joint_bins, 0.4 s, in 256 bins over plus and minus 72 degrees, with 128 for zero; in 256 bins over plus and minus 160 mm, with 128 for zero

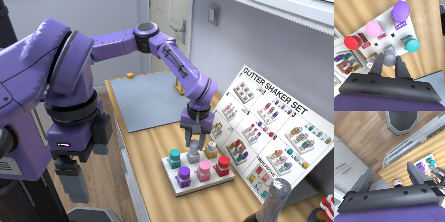R joints 168 65 49 124 -3 -129 98, 335 -261 323, 0 0 -100, 0 100 0, 94. L joints 101 23 76 85 -49 -98 166, 533 58 102, 0 0 -100, -97 25 0, 34. Torso joints 731. Base. Camera 490 -527 654, -7 81 -59, 100 9 1

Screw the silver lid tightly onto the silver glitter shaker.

128 128 128 128 128 128 128 255 132 126 120 128 129 136 128 64 128 128 128 128
